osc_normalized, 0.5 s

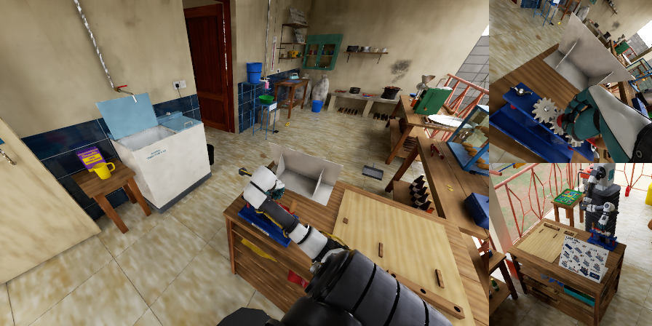R 379 -481 984, -2 -1 -100, 29 -96 0, 12, tips 15 31 124, 21 58 124, 3 58 125, -12 53 122, -28 55 109. Base. Head -40 36. Camera 57 -60 1547, 62 -52 -58, -64 -76 0

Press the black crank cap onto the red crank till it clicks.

[0.008, -0.007, 0.082, 0.000, 0.000, 0.000, 1.00, 0.000, 0.000, 0.000, 0.000, 0.000, 0.000, 0.000, 0.000, 0.000, 0.000, 0.000, 0.000, 0.000, 0.000, 0.000, 0.000, 0.000, 0.000, 0.000, 0.000]
